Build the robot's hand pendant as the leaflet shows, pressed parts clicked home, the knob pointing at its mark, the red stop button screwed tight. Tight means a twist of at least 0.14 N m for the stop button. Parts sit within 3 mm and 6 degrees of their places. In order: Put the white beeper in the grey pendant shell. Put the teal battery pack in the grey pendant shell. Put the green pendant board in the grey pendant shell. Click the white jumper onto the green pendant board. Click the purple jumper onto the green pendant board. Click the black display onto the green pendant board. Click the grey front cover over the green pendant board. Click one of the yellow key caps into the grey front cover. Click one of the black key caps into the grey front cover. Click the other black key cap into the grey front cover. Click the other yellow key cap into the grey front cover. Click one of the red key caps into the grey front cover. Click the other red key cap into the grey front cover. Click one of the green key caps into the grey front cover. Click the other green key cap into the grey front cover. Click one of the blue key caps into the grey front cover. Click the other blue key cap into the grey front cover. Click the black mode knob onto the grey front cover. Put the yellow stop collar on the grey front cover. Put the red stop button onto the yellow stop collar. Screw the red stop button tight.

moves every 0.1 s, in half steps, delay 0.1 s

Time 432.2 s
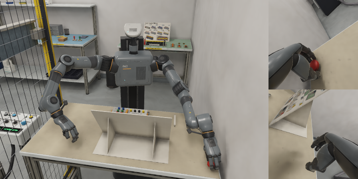C527 R408694486500600500580500440051t516513624i527581625m506581625r487540566e386619580 L597712450518598496492505600039t517481624i526426625m506425624r487460567e576662566

Lt500496500i499506500m500505500
Lt500501500i500501500m500505500
Lt500498499i500503499m500501499
Lt501490498i500506498m500502499r500500498
Lt501482496i499508498m500505498r500500497
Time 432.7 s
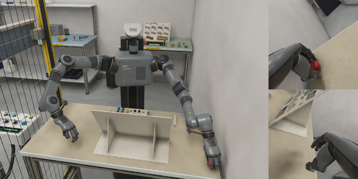C527 R408694486500600500580500440051t516513624i527581625m506581625r487540566e386619580 L597711450518598496492505600033t517481624i526431625m506431625r487460567e576662566

Lt501485497r500500497
Lr500500497
Lr500500497
Lt502486497r500500497
Li499508498m500506498r500500497
